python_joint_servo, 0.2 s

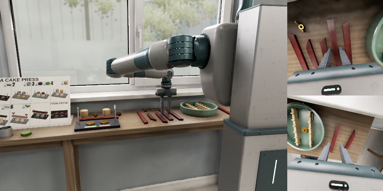R joints 81 49 -79 112 -95 96 -127, 565 -265 137, 0 0 -100, 14 -99 0, 39. L joints 76 40 -93 115 75 -84 81, 524 178 19, 0 0 -100, 9 -100 0, 33. Torso joints 655. Base. Camera -671 491 401, 97 -14 -21, -14 -99 0
right.servo_j([1.410, 0.860, -1.382, 1.946, -1.650, 1.668, -2.214])
right.gripper.move(0.039)
left.servo_j([1.326, 0.706, -1.622, 2.010, 1.306, -1.464, 1.418])
left.gripper.move(0.033)
torso.move(0.655)
base.move(0.000, 0.000, 0.000)

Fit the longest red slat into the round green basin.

left.servo_j([1.325, 0.706, -1.621, 2.008, 1.306, -1.464, 1.425])
left.gripper.move(0.000)
